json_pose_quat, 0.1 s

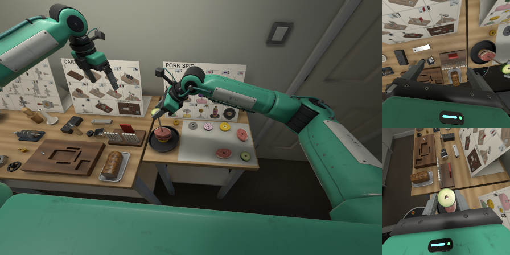R 523 179 214, -1 70 -71, 100 1 0, 45. L 600 403 283, 0 0 -100, -33 -94 0, 110. Base. Head 5 52. Camera 131 8 623, 62 5 -79, 8 -100 0
{"right": {"position": [0.523, 0.179, 0.214], "rotation": [0.270, -0.651, -0.657, -0.268], "gripper": 0.045}, "left": {"position": [0.600, 0.403, 0.283], "rotation": [0.001, 0.986, -0.168, -0.002], "gripper": 0.110}, "base": [0.000, 0.000, 0.000], "head": [0.079, 0.901]}

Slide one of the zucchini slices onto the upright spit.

{"right": {"position": [0.523, 0.179, 0.211], "gripper": 0.039}, "left": {"position": [0.600, 0.403, 0.282]}}
